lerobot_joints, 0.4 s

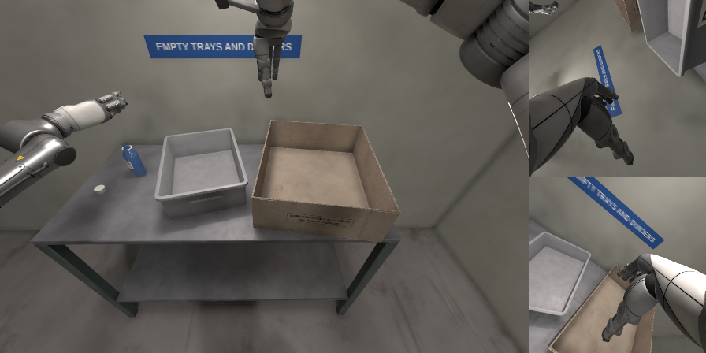R joints 109 41 -69 75 -101 87 -123, 676 -4 435, 0 0 -100, 100 0 0, 104, tips 9 -10 133, 25 112 135, 7 113 135, -11 113 131. L joints 31 69 -23 93 59 -7 -64, 805 515 321, 94 32 -10, -33 93 -16, 104, tips 9 10 133, 25 -112 135, 6 -113 135, -11 -113 131. Torso joints 656. Camera 141 2 603, 75 -1 -66, -1 -100 0
{"right_j1.pos": 108.9, "right_j2.pos": 41.5, "right_j3.pos": -69.3, "right_j4.pos": 75.3, "right_j5.pos": -101.1, "right_j6.pos": 87.0, "right_j7.pos": -122.6, "right_grip.pos": 100, "right_thumb_x.pos": 8.8, "right_thumb_y.pos": -9.9, "right_thumb_z.pos": 133.1, "right_index_x.pos": 24.9, "right_index_y.pos": 112.2, "right_index_z.pos": 134.9, "right_middle_x.pos": 6.5, "right_middle_y.pos": 112.7, "right_middle_z.pos": 135.4, "right_ring_x.pos": -11.4, "right_ring_y.pos": 113.1, "right_ring_z.pos": 131.4, "left_j1.pos": 31.4, "left_j2.pos": 68.9, "left_j3.pos": -23.2, "left_j4.pos": 92.5, "left_j5.pos": 58.8, "left_j6.pos": -7.3, "left_j7.pos": -63.7, "left_grip.pos": 100, "left_thumb_x.pos": 8.8, "left_thumb_y.pos": 10.0, "left_thumb_z.pos": 133.1, "left_index_x.pos": 24.8, "left_index_y.pos": -112.4, "left_index_z.pos": 134.9, "left_middle_x.pos": 6.5, "left_middle_y.pos": -112.7, "left_middle_z.pos": 135.3, "left_ring_x.pos": -11.4, "left_ring_y.pos": -113.2, "left_ring_z.pos": 131.3, "t1.pos": 655.8}

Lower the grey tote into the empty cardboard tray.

{"right_j1.pos": 109.0, "right_j2.pos": 41.6, "right_j3.pos": -69.2, "right_j4.pos": 75.2, "right_j5.pos": -100.9, "right_j6.pos": 87.2, "right_j7.pos": -122.8, "right_grip.pos": 100, "right_thumb_x.pos": 8.8, "right_thumb_y.pos": -9.9, "right_thumb_z.pos": 133.1, "right_index_x.pos": 24.9, "right_index_y.pos": 112.2, "right_index_z.pos": 134.9, "right_middle_x.pos": 6.5, "right_middle_y.pos": 112.7, "right_middle_z.pos": 135.4, "right_ring_x.pos": -11.4, "right_ring_y.pos": 113.0, "right_ring_z.pos": 131.4, "left_j1.pos": 46.5, "left_j2.pos": 67.9, "left_j3.pos": -35.8, "left_j4.pos": 84.2, "left_j5.pos": 81.0, "left_j6.pos": -35.4, "left_j7.pos": -63.1, "left_grip.pos": 100, "left_thumb_x.pos": 8.8, "left_thumb_y.pos": 9.9, "left_thumb_z.pos": 133.1, "left_index_x.pos": 24.9, "left_index_y.pos": -112.5, "left_index_z.pos": 134.8, "left_middle_x.pos": 6.5, "left_middle_y.pos": -112.6, "left_middle_z.pos": 135.3, "left_ring_x.pos": -11.4, "left_ring_y.pos": -113.1, "left_ring_z.pos": 131.3, "t1.pos": 653.2}
